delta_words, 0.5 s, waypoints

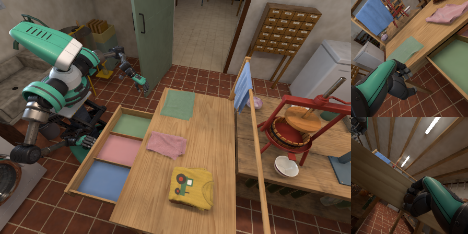R -512 1022 597, 91 37 -18, 36 -93 -7, 16, tips 16 25 124, 22 57 125, 4 56 126, -12 51 122, -28 52 109. L -221 849 970, 6 100 -2, -95 7 31, 31, tips 15 -24 125, 21 -69 126, 4 -70 125, -13 -70 122, -27 -72 109. Base. Camera 1732, 4 76 64, 100 -5 0

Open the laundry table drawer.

R left 6 up 1 away 2 tipaway 0 close 14t500500499i501500501m500499500r500500500l500501500 L left 1 open 1t500500500i500500500m500500500r500500500l500500500 B500500500
